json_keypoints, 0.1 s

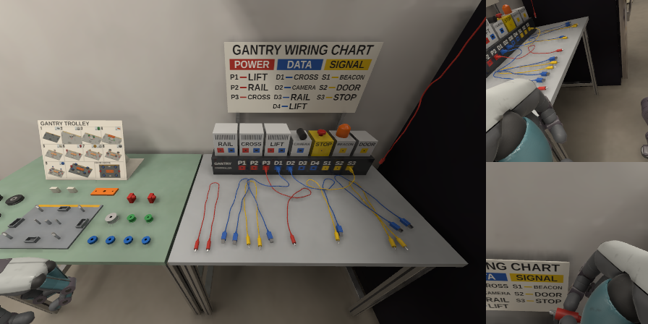R 783 -567 730, 12 46 -88, 96 -26 0, 0, tips 25 42 133, 28 69 135, 9 56 78. L 296 413 143, -22 -13 -97, -50 86 0, 11, tips 24 -36 133, 26 -81 135, 8 -54 93. Base. Head 0 37. Camera 202 0 608, 80 0 -60, 0 -100 0
{"right": {"points": [768.8, -621.9, 835.9, 773.8, -564.6, 730.1, 793.1, -569.9, 730.1], "thumb": [24.8, 42.2, 133.2], "index": [27.9, 69.0, 135.5], "middle": [8.7, 56.0, 78.5]}, "left": {"points": [322.5, 428.6, 258.8, 287.8, 426.6, 142.8, 303.6, 399.3, 142.9], "thumb": [24.2, -35.7, 133.3], "index": [26.1, -80.9, 135.1], "middle": [8.5, -54.2, 93.4]}, "base": [0.0, 0.0, 0.000], "head": [0.000, 0.647]}

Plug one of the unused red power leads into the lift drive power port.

{"right": {"points": [763.2, -615.3, 835.9, 769.0, -558.0, 730.1, 788.2, -563.6, 730.1], "thumb": [26.0, 49.5, 130.1], "index": [29.2, 61.0, 130.6], "middle": [8.7, 56.0, 78.6]}, "left": {"points": [322.3, 428.6, 258.5, 287.7, 426.5, 142.5, 303.4, 399.4, 142.6], "thumb": [24.1, -35.8, 133.3], "index": [25.7, -80.4, 135.3], "middle": [8.4, -54.3, 93.8]}, "head": [-0.003, 0.647]}
